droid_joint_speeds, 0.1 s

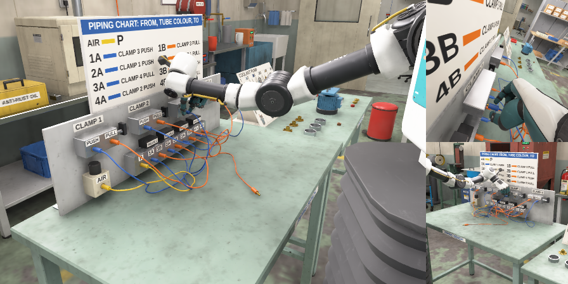R joints 54 22 40 -29 -86 109, 571 -579 181, 29 -18 -94, -50 -87 1, 9, tips 14 30 124, 15 63 125, 6 45 64, -10 41 57, -22 41 51. Torso joints 389. Base. Camera 353 537 528, 10 -92 -38, -99 -11 1

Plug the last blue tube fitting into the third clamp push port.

[0.00, 0.00, 0.00, 0.00, 0.00, 0.00, 0.90, 0.000, 0.000, 0.000, 0.000, 0.000, 0.000, 0.000, -0.003, 0.012, 0.000, 0.000, 0.000, -0.005, -0.006, 0.013, 0.000, 0.000, 0.000, 0.00]
